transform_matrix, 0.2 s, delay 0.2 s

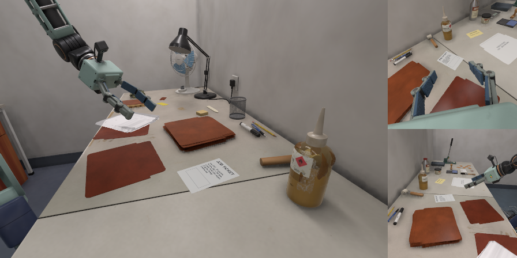R 339 428 184, 79 11 -60, 22 -97 11, 96. Camera 751 92 330, -52 76 -39, 83 55 -5
matrix: 0.571 0.221 0.790 0.339 0.216 -0.970 0.115 0.428 0.792 0.106 -0.602 0.184; gripper: 0.096

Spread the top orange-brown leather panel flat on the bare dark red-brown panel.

matrix: 0.635 0.472 0.611 0.329 0.374 -0.880 0.291 0.470 0.676 0.044 -0.736 0.168; gripper: 0.088
